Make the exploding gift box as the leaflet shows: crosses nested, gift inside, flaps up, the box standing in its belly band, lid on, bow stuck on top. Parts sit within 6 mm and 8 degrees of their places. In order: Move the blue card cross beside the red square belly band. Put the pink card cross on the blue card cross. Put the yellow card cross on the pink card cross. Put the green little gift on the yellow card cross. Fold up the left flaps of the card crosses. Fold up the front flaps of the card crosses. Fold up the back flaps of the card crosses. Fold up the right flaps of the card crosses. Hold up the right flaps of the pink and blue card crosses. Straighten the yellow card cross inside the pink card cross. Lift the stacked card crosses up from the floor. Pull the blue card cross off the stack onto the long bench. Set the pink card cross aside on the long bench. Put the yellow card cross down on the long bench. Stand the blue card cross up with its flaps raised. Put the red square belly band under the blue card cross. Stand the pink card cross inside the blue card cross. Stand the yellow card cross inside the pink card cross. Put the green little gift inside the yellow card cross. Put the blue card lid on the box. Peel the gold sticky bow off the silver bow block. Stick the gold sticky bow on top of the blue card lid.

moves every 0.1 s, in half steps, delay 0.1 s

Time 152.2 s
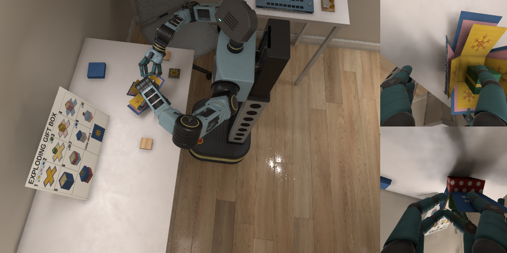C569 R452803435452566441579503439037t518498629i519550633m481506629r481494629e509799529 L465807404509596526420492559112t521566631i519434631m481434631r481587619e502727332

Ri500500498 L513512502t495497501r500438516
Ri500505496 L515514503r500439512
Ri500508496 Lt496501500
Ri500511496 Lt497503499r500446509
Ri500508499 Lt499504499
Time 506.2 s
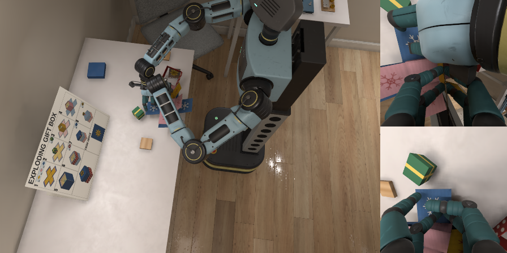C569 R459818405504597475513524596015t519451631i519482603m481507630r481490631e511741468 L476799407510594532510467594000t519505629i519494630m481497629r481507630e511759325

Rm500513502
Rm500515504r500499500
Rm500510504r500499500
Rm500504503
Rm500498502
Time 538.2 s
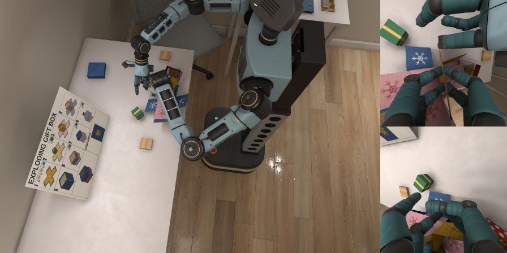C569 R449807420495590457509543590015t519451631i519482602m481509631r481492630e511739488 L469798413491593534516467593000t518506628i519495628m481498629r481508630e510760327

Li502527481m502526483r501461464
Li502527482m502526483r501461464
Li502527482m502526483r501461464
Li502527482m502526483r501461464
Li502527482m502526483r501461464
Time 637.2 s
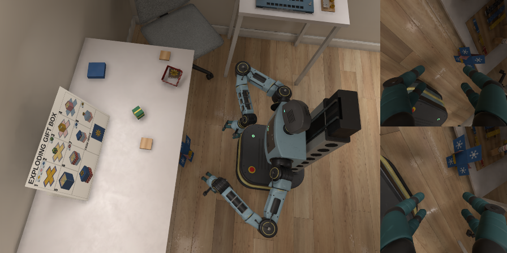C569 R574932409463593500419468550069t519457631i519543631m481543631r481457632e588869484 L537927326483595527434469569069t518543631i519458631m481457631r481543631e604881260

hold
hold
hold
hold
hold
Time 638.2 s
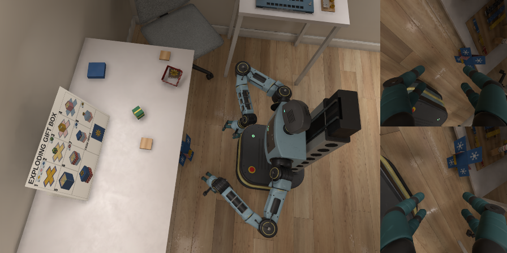C569 R574932409463593500419468550069t519457631i519543631m481543631r481457632e588869484 L537927326483595527434469569069t518543631i519458631m481457631r481543631e604881260

hold
hold
hold
hold
hold
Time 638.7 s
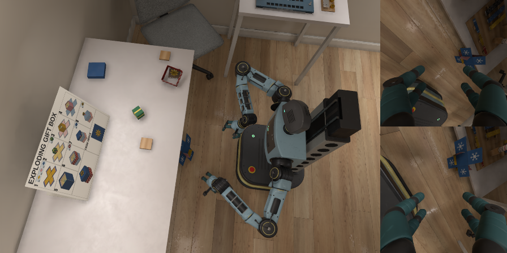C569 R574932409463593500419468550069t519457631i519543631m481543631r481457632e588869484 L537927326483595527434469569069t518543631i519458631m481457631r481543631e604881260

hold
hold
hold
hold
hold
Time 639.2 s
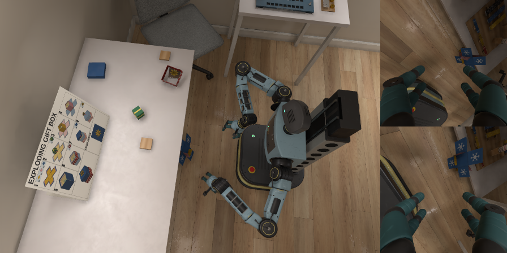C569 R574932409463593500419468550069t519457631i519543631m481543631r481457632e588869484 L537927326483595527434469569069t518543631i519458631m481457631r481543631e604881260

hold
hold
hold
hold
hold
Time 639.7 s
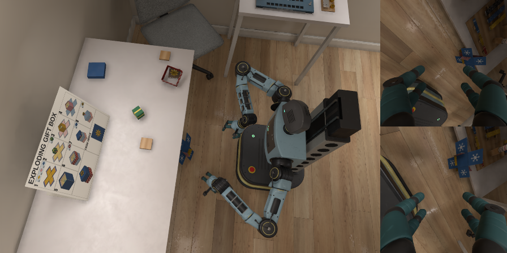C569 R574932409463593500419468550069t519457631i519543631m481543631r481457632e588869484 L537927326483595527434469569069t518543631i519458631m481457631r481543631e604881260

hold
hold
hold
hold
hold
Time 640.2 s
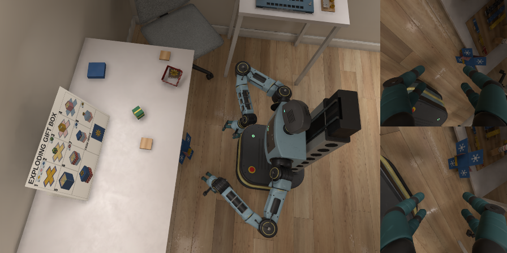C569 R574932409463593500419468550069t519457631i519543631m481543631r481457632e588869484 L537927326483595527434469569069t518543631i519458631m481457631r481543631e604881260

hold
hold
hold
hold
hold
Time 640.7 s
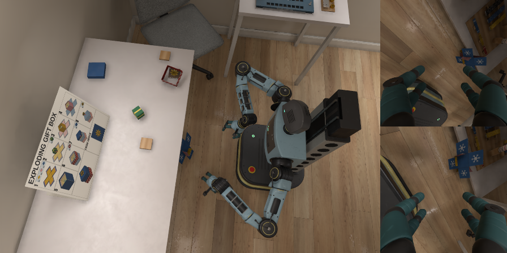C569 R574932409463593500419468550069t519457631i519543631m481543631r481457632e588869484 L537927326483595527434469569069t518543631i519458631m481457631r481543631e604881260

hold
hold
hold
hold
hold
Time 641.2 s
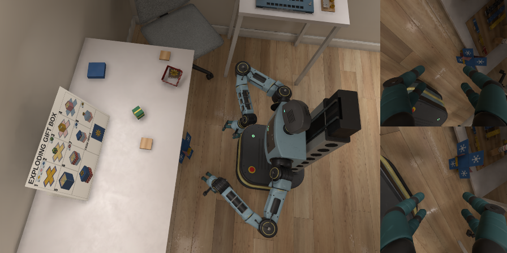C569 R574932409463593500419468550069t519457631i519543631m481543631r481457632e588869484 L537927326483595527434469569069t518543631i519458631m481457631r481543631e604881260

hold
hold
hold
hold
hold
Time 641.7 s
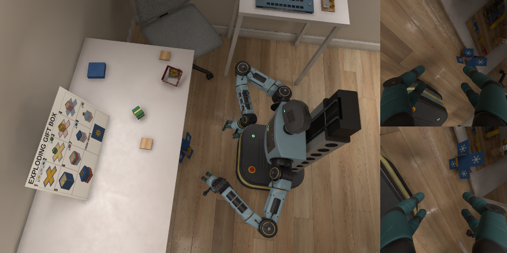C569 R574932409463593500419468550069t519457631i519543631m481543631r481457632e588869484 L537927326483595527434469569069t518543631i519458631m481457631r481543631e604881260

hold
hold
hold
hold
hold
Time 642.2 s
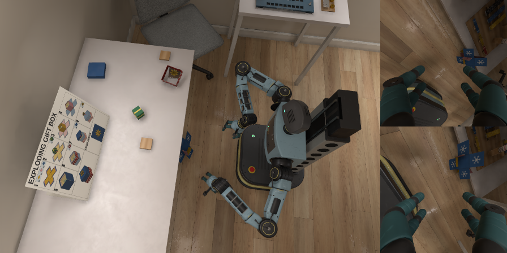C569 R574932409463593500419468550069t519457631i519543631m481543631r481457632e588869484 L537927326483595527434469569069t518543631i519458631m481457631r481543631e604881260

hold
hold
hold
hold
hold
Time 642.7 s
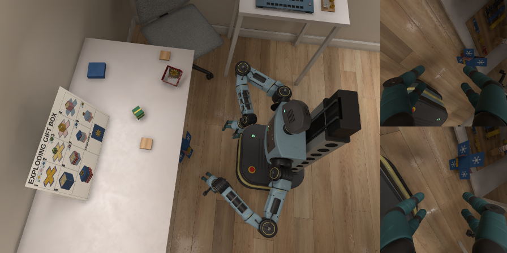C569 R574932409463593500419468550069t519457631i519543631m481543631r481457632e588869484 L537927326483595527434469569069t518543631i519458631m481457631r481543631e604881260

hold
hold
hold
hold
hold
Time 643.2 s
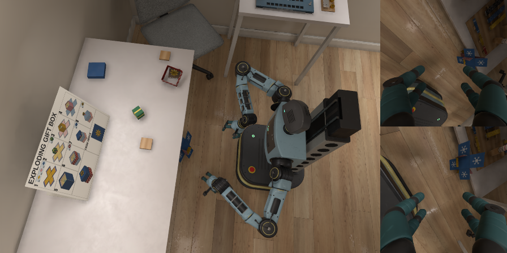C569 R574932409463593500419468550069t519457631i519543631m481543631r481457632e588869484 L537927326483595527434469569069t518543631i519458631m481457631r481543631e604881260

hold
hold
hold
hold
hold
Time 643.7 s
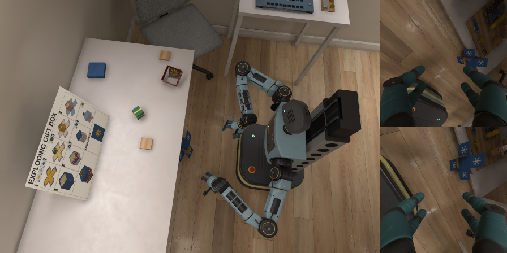C569 R574932409463593500419468550069t519457631i519543631m481543631r481457632e588869484 L537927326483595527434469569069t518543631i519458631m481457631r481543631e604881260

hold
hold
hold
hold
hold
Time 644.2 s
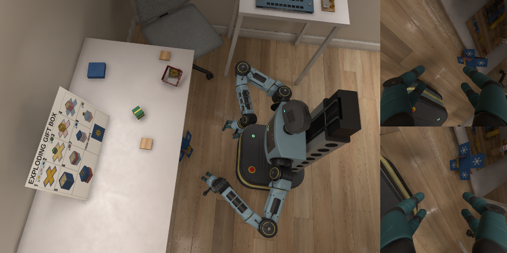C569 R574932409463593500419468550069t519457631i519543631m481543631r481457632e588869484 L537927326483595527434469569069t518543631i519458631m481457631r481543631e604881260

hold
hold
hold
hold
hold
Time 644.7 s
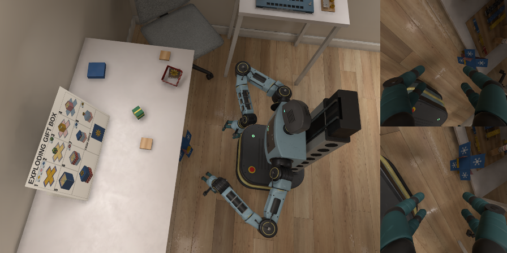C569 R574932409463593500419468550069t519457631i519543631m481543631r481457632e588869484 L537927326483595527434469569069t518543631i519458631m481457631r481543631e604881260

hold
hold
hold
hold
hold
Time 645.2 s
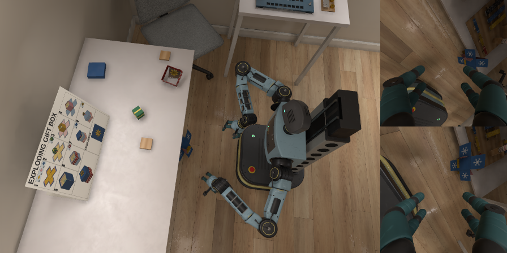C569 R574932409463593500419468550069t519457631i519543631m481543631r481457632e588869484 L537927326483595527434469569069t518543631i519458631m481457631r481543631e604881260

hold
hold
hold
hold
hold
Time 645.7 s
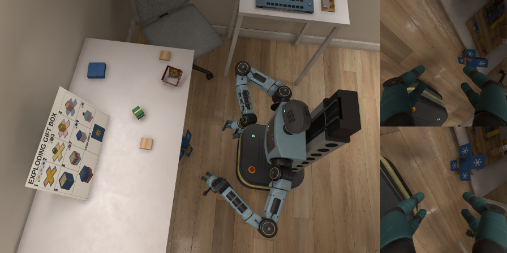C569 R574932409463593500419468550069t519457631i519543631m481543631r481457632e588869484 L537927326483595527434469569069t518543631i519458631m481457631r481543631e604881260

hold
hold
hold
hold
hold
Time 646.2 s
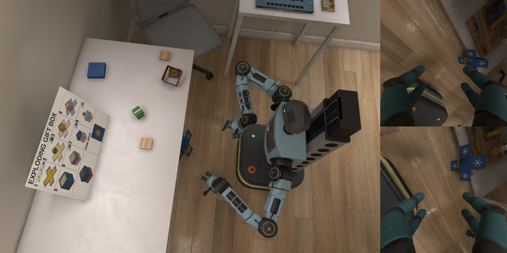C569 R574932409463593500419468550069t519457631i519543631m481543631r481457632e588869484 L537927326483595527434469569069t518543631i519458631m481457631r481543631e604881260

hold
hold
hold
hold
hold
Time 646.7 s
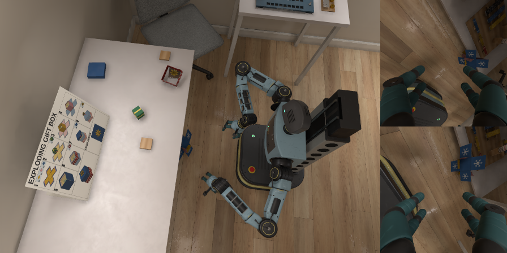C569 R574932409463593500419468550069t519457631i519543631m481543631r481457632e588869484 L537927326483595527434469569069t518543631i519458631m481457631r481543631e604881260

hold
hold
hold
hold
hold
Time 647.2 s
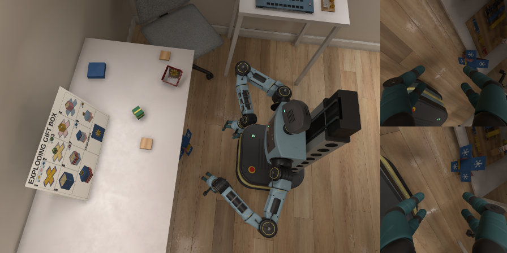C569 R574932409463593500419468550069t519457631i519543631m481543631r481457632e588869484 L537927326483595527434469569069t518543631i519458631m481457631r481543631e604881260

hold
hold
hold
hold
hold
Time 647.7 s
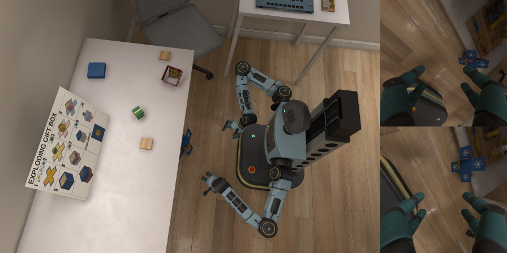C569 R574932409463593500419468550069t519457631i519543631m481543631r481457632e588869484 L537927326483595527434469569069t518543631i519458631m481457631r481543631e604881260

hold
hold
hold
hold
hold
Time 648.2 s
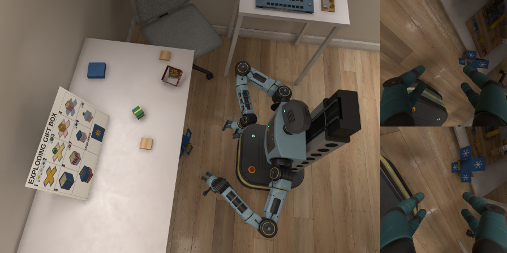C569 R574932409463593500419468550069t519457631i519543631m481543631r481457632e588869484 L537927326483595527434469569069t518543631i519458631m481457631r481543631e604881260

hold
hold
hold
hold
hold
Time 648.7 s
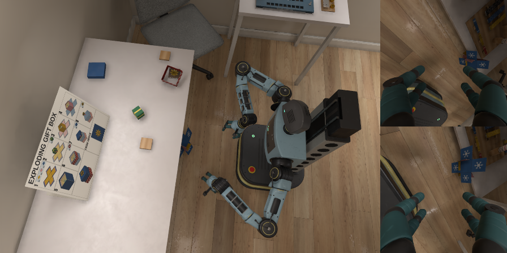C569 R574932409463593500419468550069t519457631i519543631m481543631r481457632e588869484 L537927326483595527434469569069t518543631i519458631m481457631r481543631e604881260

hold
hold
hold
hold
hold
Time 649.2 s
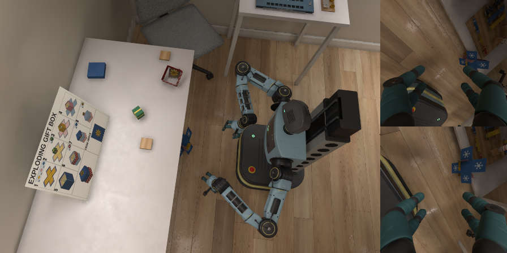C569 R574932409463593500419468550069t519457631i519543631m481543631r481457632e588869484 L537927326483595527434469569069t518543631i519458631m481457631r481543631e604881260

hold
hold
hold
hold
hold
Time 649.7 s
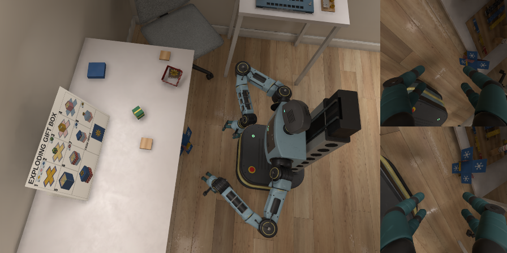C569 R574932409463593500419468550069t519457631i519543631m481543631r481457632e588869484 L537927326483595527434469569069t518543631i519458631m481457631r481543631e604881260

hold
hold
hold
hold
hold
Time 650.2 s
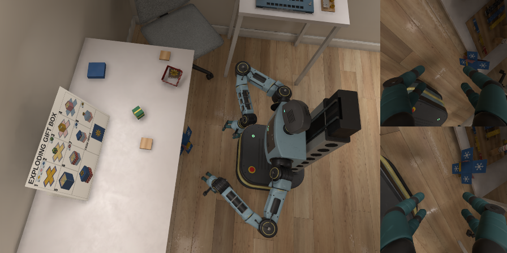C569 R574932409463593500419468550069t519457631i519543631m481543631r481457632e588869484 L537927326483595527434469569069t518543631i519458631m481457631r481543631e604881260

hold
hold
hold
hold
hold
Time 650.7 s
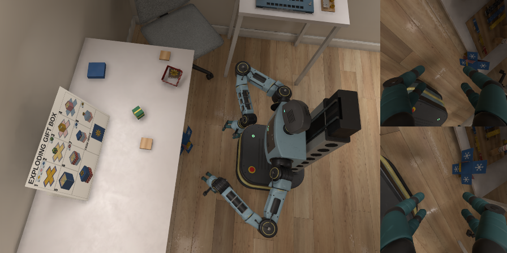C569 R574932409463593500419468550069t519457631i519543631m481543631r481457632e588869484 L537927326483595527434469569069t518543631i519458631m481457631r481543631e604881260

hold
hold
hold
hold
hold
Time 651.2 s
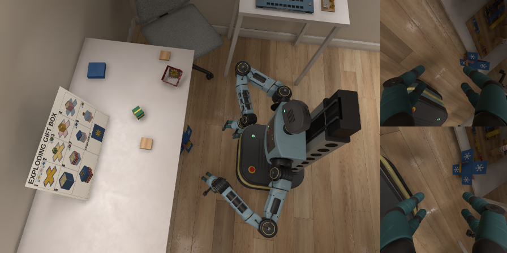C569 R574932409463593500419468550069t519457631i519543631m481543631r481457632e588869484 L537927326483595527434469569069t518543631i519458631m481457631r481543631e604881260

hold
hold
hold
hold
hold
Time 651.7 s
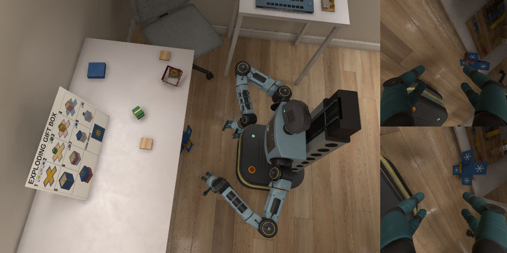C569 R574932409463593500419468550069t519457631i519543631m481543631r481457632e588869484 L537927326483595527434469569069t518543631i519458631m481457631r481543631e604881260

hold
hold
hold
hold
hold
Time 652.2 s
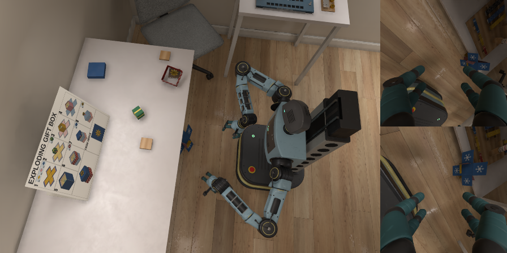C569 R574932409463593500419468550069t519457631i519543631m481543631r481457632e588869484 L537927326483595527434469569069t518543631i519458631m481457631r481543631e604881260

hold
hold
hold
hold
hold
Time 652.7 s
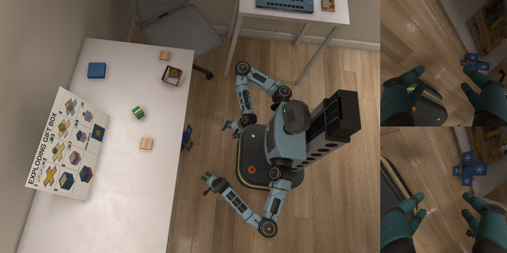C569 R574932409463593500419468550069t519457631i519543631m481543631r481457632e588869484 L537927326483595527434469569069t518543631i519458631m481457631r481543631e604881260

hold
hold
hold
hold
hold
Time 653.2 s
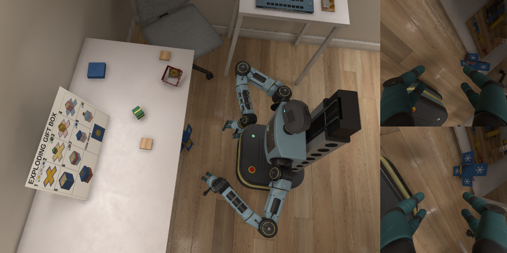C569 R574932409463593500419468550069t519457631i519543631m481543631r481457632e588869484 L537927326483595527434469569069t518543631i519458631m481457631r481543631e604881260

hold
hold
hold
hold
hold
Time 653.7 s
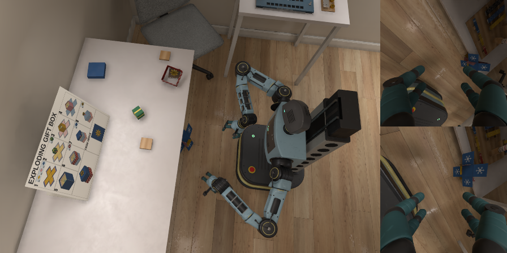C569 R574932409463593500419468550069t519457631i519543631m481543631r481457632e588869484 L537927326483595527434469569069t518543631i519458631m481457631r481543631e604881260

hold
hold
hold
hold
hold
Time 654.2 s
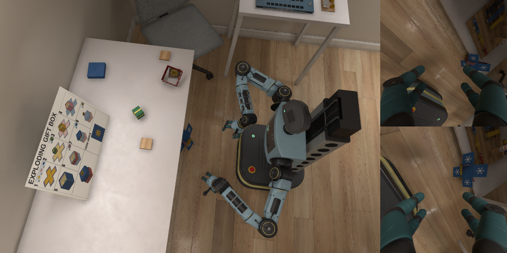C569 R574932409463593500419468550069t519457631i519543631m481543631r481457632e588869484 L537927326483595527434469569069t518543631i519458631m481457631r481543631e604881260

hold
hold
hold
hold
hold
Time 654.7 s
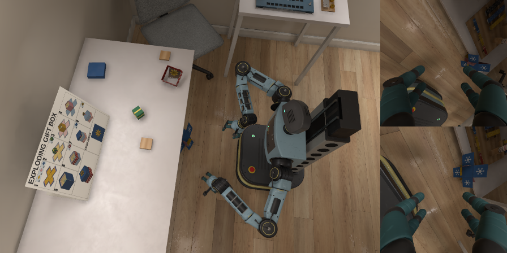C569 R574932409463593500419468550069t519457631i519543631m481543631r481457632e588869484 L537927326483595527434469569069t518543631i519458631m481457631r481543631e604881260

hold
hold
hold
hold
hold
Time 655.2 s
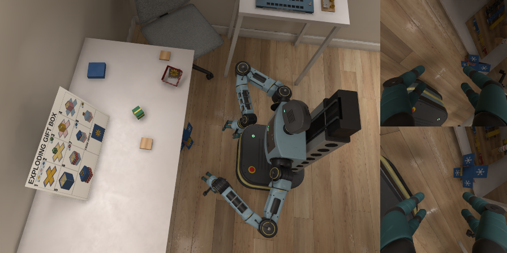C569 R574932409463593500419468550069t519457631i519543631m481543631r481457632e588869484 L537927326483595527434469569069t518543631i519458631m481457631r481543631e604881260

hold
hold
hold
hold
hold
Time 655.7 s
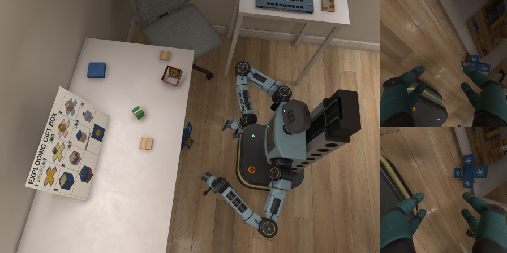C569 R574932409463593500419468550069t519457631i519543631m481543631r481457632e588869484 L537927326483595527434469569069t518543631i519458631m481457631r481543631e604881260

hold
hold
hold
hold
hold
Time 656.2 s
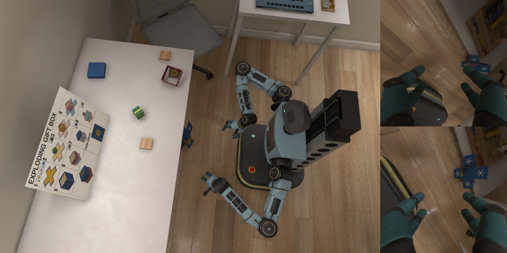C569 R574932409463593500419468550069t519457631i519543631m481543631r481457632e588869484 L537927326483595527434469569069t518543631i519458631m481457631r481543631e604881260

hold
hold
hold
hold
hold
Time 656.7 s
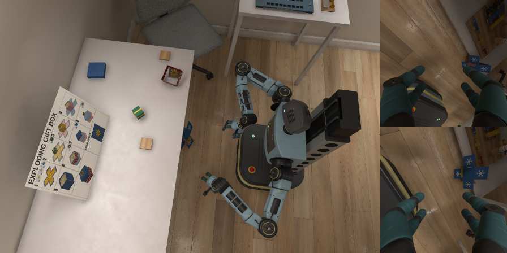C569 R574932409463593500419468550069t519457631i519543631m481543631r481457632e588869484 L537927326483595527434469569069t518543631i519458631m481457631r481543631e604881260

hold
hold
hold
hold
hold
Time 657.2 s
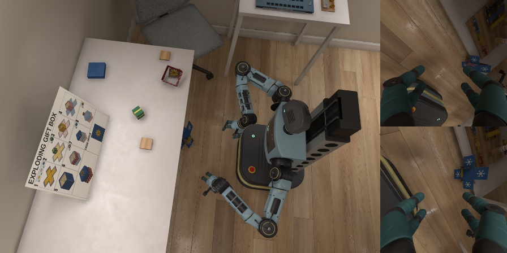C569 R574932409463593500419468550069t519457631i519543631m481543631r481457632e588869484 L537927326483595527434469569069t518543631i519458631m481457631r481543631e604881260

hold
hold
hold
hold
hold
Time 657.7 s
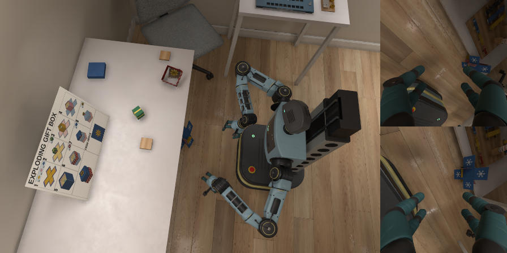C569 R574932409463593500419468550069t519457631i519543631m481543631r481457632e588869484 L537927326483595527434469569069t518543631i519458631m481457631r481543631e604881260

hold
hold
hold
hold
hold
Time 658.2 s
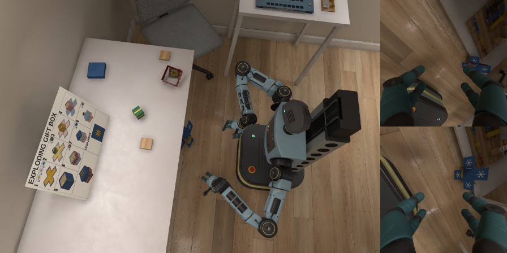C569 R574932409463593500419468550069t519457631i519543631m481543631r481457632e588869484 L537927326483595527434469569069t518543631i519458631m481457631r481543631e604881260

hold
hold
hold
hold
hold
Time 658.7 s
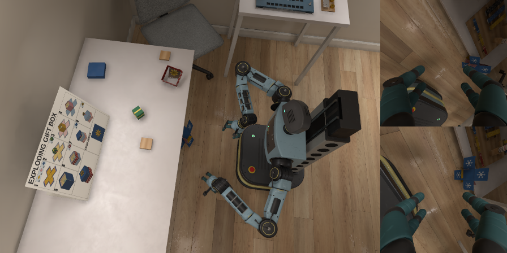C569 R574932409463593500419468550069t519457631i519543631m481543631r481457632e588869484 L537927326483595527434469569069t518543631i519458631m481457631r481543631e604881260

hold
hold
hold
hold
hold
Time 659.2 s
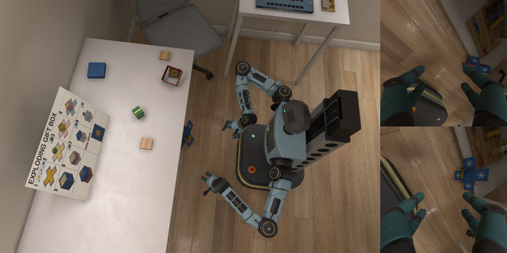C569 R574932409463593500419468550069t519457631i519543631m481543631r481457632e588869484 L537927326483595527434469569069t518543631i519458631m481457631r481543631e604881260

hold
hold
hold
R492498513
R483494528498498500500
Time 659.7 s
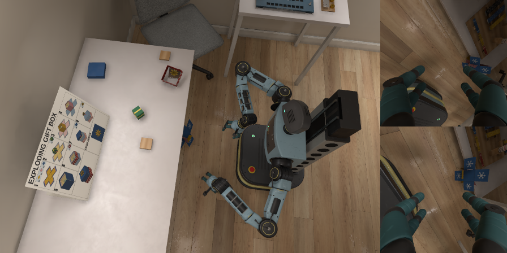C569 R574932409463593500419468550069t519457631i519543631m481543631r481457632e588869484 L537927326483595527434469569069t518543631i519458631m481457631r481543631e604881260

R470490549498498498500
R462486566496498498500
R455484575496498498500
R452484579496498498500
R450484579496498498500
